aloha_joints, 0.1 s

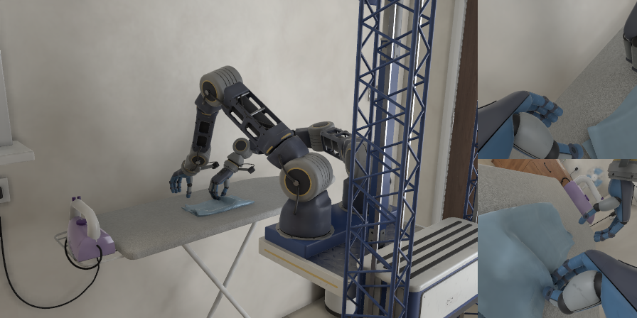R joints 32 88 77 76 -53 50 -59, 786 4 891, 5 4 -100, 7 100 4, 5, tips 13 33 102, 17 48 104, 3 53 104, -11 50 102. L joints 20 45 22 106 40 -17 -49, 795 167 944, 10 1 -99, -99 -8 -10, 47, tips 13 -10 105, 17 -69 106, 3 -69 105, -10 -69 102. Torso joints 599. Camera -620 1012 1498, 76 -60 -25, -62 -79 0
[0.355, 0.790, 0.376, 1.851, 0.700, -0.299, -0.863, 0.58, 0.013, -0.010, 0.105, 0.017, -0.069, 0.106, 0.003, -0.069, 0.105, -0.010, -0.069, 0.102, 0.559, 1.541, 1.340, 1.320, -0.926, 0.866, -1.026, 0.06, 0.013, 0.033, 0.102, 0.017, 0.048, 0.104, 0.003, 0.053, 0.104, -0.011, 0.050, 0.102, 0.599]

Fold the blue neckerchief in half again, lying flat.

[0.355, 0.789, 0.376, 1.851, 0.700, -0.298, -0.863, 0.58, 0.013, -0.010, 0.105, 0.017, -0.069, 0.106, 0.003, -0.069, 0.105, -0.010, -0.069, 0.102, 0.558, 1.541, 1.338, 1.322, -0.927, 0.866, -1.027, 0.00, 0.014, 0.037, 0.101, 0.017, 0.047, 0.104, 0.003, 0.051, 0.104, -0.011, 0.048, 0.102, 0.599]
